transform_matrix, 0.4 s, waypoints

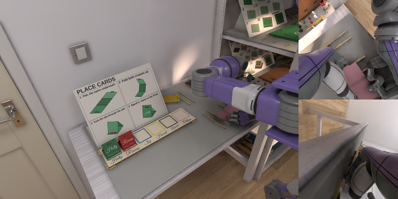R 393 -19 820, 92 15 -36, -19 98 -7, 0, tips 22 44 81, 17 48 125, 6 44 74, -10 40 66. L 418 -71 867, 0 50 -87, 0 87 50, 96, tips 15 9 124, 21 -103 125, 4 -103 125, -13 -103 122. Base. Camera -77 703 1531, 71 -40 -58, -54 -84 -9
right matrix: -0.344 -0.188 0.920 0.393 -0.136 0.979 0.149 -0.019 -0.929 -0.073 -0.363 0.820; gripper: 0.000; thumb: 0.022 0.044 0.081; index: 0.017 0.048 0.125; middle: 0.006 0.044 0.074; ring: -0.010 0.040 0.066
left matrix: -1.000 0.003 0.000 0.418 0.003 0.868 0.497 -0.071 0.002 0.497 -0.868 0.867; gripper: 0.096; thumb: 0.015 0.009 0.124; index: 0.021 -0.103 0.125; middle: 0.004 -0.103 0.125; ring: -0.013 -0.103 0.122
base: 0.000 0.000 0.000

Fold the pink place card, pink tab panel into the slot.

right matrix: -0.351 -0.189 0.917 0.393 -0.138 0.979 0.150 -0.020 -0.926 -0.074 -0.370 0.817; index: 0.017 0.049 0.125; middle: 0.006 0.044 0.075
left matrix: -1.000 0.004 -0.002 0.419 0.003 0.867 0.498 -0.059 0.003 0.498 -0.867 0.866; thumb: 0.015 0.010 0.124
